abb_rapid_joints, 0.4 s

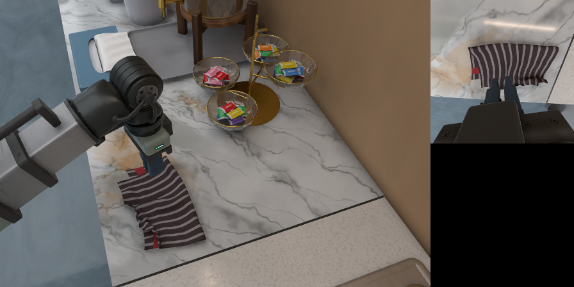R joints -60 107 54 66 0 -106 -1, 347 515 108, 0 0 -100, 87 -49 0, 12. Camera 658 142 737, -27 58 -77, 90 43 0
MoveAbsJ [-59.9,106.5,53.8,65.8,0.2,-106.4,-0.6], vmax, fine, tool0;
g_MoveTo 12.4;

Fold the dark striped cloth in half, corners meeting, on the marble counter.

MoveAbsJ [-63.3,104.6,36.8,48.6,0.1,-104.4,9.1], vmax, fine, tool0;
g_MoveTo 30.4;
